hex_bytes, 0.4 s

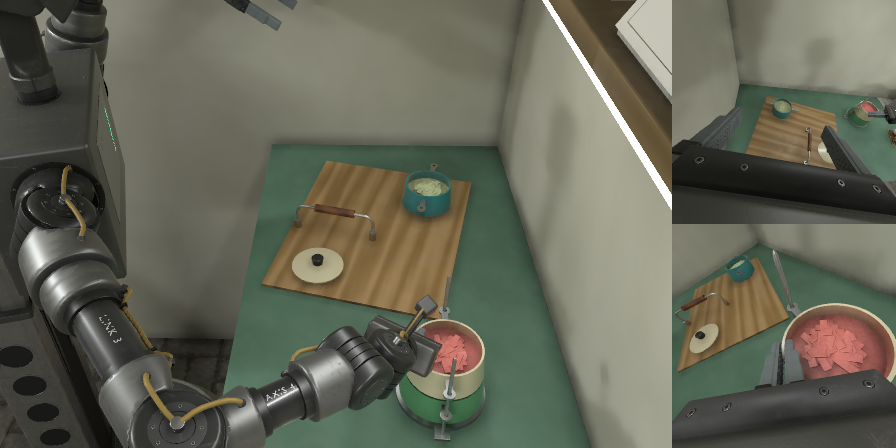R 128 824 723, 34 56 75, 88 10 -47, 5. L -116 511 1342, 84 51 -19, -22 -1 -98, 110. Base. Camera 947, 0 63 78, 100 1 0

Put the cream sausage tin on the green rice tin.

7D1801823805802807FFF800800800800800800000800800800
